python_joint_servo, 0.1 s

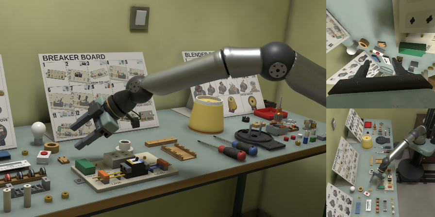R joints -12 60 -22 58 46 20 114, 888 25 89, 74 3 -67, -41 81 -42, 65. Torso joints 446. Camera 601 1122 500, 5 -96 -27, -99 -7 9
arm.servo_j([-0.203, 1.049, -0.385, 1.006, 0.801, 0.350, 1.998])
arm.gripper.move(0.065)
torso.move(0.446)

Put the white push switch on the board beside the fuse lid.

arm.servo_j([-0.139, 1.101, -0.305, 0.925, 0.877, 0.325, 2.016])
